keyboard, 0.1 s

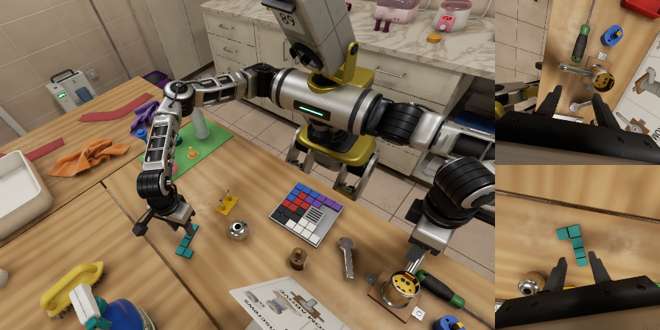R -270 649 362, 1 100 0, -93 1 37, 41. L 286 557 241, 0 100 0, -65 0 -76, 57. Base. Camera 714, -9 74 67, 99 13 0

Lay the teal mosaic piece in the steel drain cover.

R> a1 f2
